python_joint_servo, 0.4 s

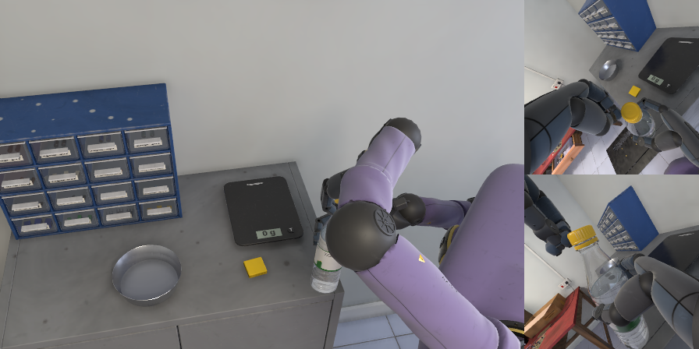R joints 32 18 -47 124 -160 43 -81, 444 62 125, 1 98 -18, 100 -1 -1, 50, tips 20 8 106, 26 74 107, 7 74 107. L joints 135 12 -103 105 100 -99 118, 438 59 230, -12 3 -99, -81 -58 8, 0, tips 17 -44 101, 26 -44 105, 7 -44 105. Torso joints 320. Camera 179 756 997, 40 -62 -68, -83 -55 2
right.servo_j([0.558, 0.321, -0.821, 2.158, -2.794, 0.746, -1.421])
right.gripper.move(0.050)
right.move_thumb(0.020, 0.008, 0.106)
right.move_index(0.026, 0.074, 0.107)
right.move_middle(0.007, 0.074, 0.107)
left.servo_j([2.357, 0.212, -1.803, 1.825, 1.748, -1.723, 2.063])
left.gripper.move(0.000)
left.move_thumb(0.017, -0.044, 0.101)
left.move_index(0.026, -0.044, 0.105)
left.move_middle(0.007, -0.044, 0.105)
torso.move(0.320)

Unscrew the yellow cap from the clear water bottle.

right.servo_j([0.561, 0.320, -0.822, 2.157, -2.794, 0.749, -1.421])
right.gripper.move(0.035)
right.move_thumb(0.019, 0.058, 0.086)
right.move_index(0.026, 0.038, 0.093)
right.move_middle(0.007, 0.053, 0.102)
left.servo_j([2.306, 0.504, -1.690, 2.007, 1.679, -1.494, 1.890])
left.gripper.move(0.054)
left.move_thumb(0.017, -0.006, 0.106)
left.move_index(0.026, -0.075, 0.107)
left.move_middle(0.007, -0.075, 0.107)
